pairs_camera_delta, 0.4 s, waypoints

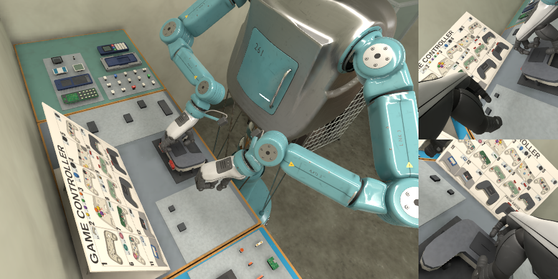R -105 29 898, -14 67 73, -84 31 -44, 28, tips 17 17 107, 17 77 108, 6 44 70. L 3 130 746, -16 64 76, 98 1 19, 21, tips 15 -22 124, 15 -72 125, 7 -43 74. Base. Camera 756, 15 -64 -76

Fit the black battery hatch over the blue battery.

R: position x=+0 y=-2 z=-1 rotation rx=+1.9 ry=-0.3 rz=+0.6 grip=-1 thumb thumb_x=+0 thumb_y=+0 thumb_z=+0 index index_x=-1 index_y=+0 index_z=-1 middle middle_x=+0 middle_y=+0 middle_z=+4 | L: position x=+0 y=+0 z=+0 grip=+1 thumb thumb_x=+0 thumb_y=+0 thumb_z=+0 index index_x=+0 index_y=+0 index_z=+0 middle middle_x=+0 middle_y=+0 middle_z=+0 | base forward=+0 left=+0 turn_left=+0.0
